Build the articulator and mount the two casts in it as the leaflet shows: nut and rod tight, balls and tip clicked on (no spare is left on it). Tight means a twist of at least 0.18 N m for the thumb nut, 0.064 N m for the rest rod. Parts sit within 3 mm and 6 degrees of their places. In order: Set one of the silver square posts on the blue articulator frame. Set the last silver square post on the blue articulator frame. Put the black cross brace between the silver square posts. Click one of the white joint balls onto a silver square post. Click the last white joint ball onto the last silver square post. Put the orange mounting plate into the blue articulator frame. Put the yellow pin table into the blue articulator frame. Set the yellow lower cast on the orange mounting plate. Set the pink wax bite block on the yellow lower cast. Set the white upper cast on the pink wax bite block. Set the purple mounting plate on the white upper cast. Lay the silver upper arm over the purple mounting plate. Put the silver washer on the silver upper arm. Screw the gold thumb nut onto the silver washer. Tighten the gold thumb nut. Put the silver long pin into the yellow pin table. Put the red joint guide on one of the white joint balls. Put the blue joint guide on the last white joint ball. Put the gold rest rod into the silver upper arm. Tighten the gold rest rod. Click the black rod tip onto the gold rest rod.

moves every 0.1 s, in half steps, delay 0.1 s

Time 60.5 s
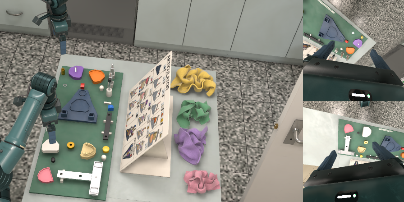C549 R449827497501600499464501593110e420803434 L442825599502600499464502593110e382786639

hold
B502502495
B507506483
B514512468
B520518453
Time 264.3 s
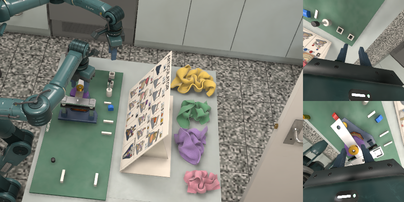C549 R468859570498600502595503468046e440809500 L493857621501600499470502595034e434810663

R500500500500438500500
R500500500500438500500
R500500500500438500500
R500500500500444500500
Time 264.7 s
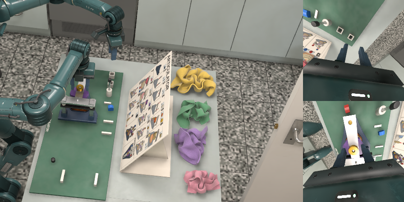C549 R469859570497600501599503514046e440809501 L493857621501600499470502595034e434810663

R500500500500466500500
hold
hold
R498500499
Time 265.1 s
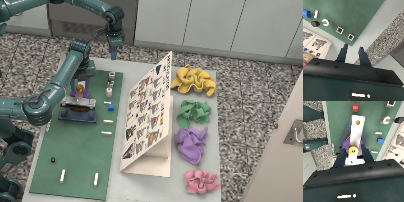C549 R469859571497600500596503529046e440810501 L493857621501600499470502595034e434810663

hold
R501500498
hold
hold
R500500500500500500494
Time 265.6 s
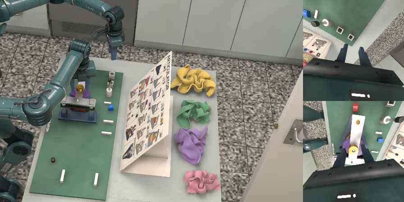C549 R469859570497600500596503529046e440810501 L493857621501600499470502595034e434810663

hold
R500500500500500500494
hold
R500500500500500500494
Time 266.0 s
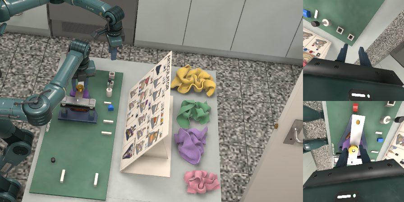C549 R469859570497600500596503529031e440810501 L493857621501600499470502595034e434810663

hold
R500500500500500500494
hold
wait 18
R500500500500508500500
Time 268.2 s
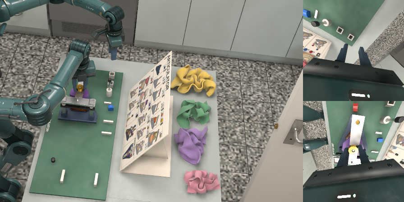C549 R469859570497600500596503529030e440810501 L493857621501600499470502595034e434810663

R500500500500536500500
R500500500500564500500
R500500500500578500500
R498500499500580500500
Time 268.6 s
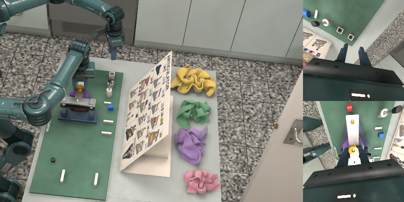C549 R469859570497600501600503497030e440809500 L493857621501600499470502595034e434810663

R498500499500580500500
R500500500499580502500
R500500500499580502500
R500500500499580502500
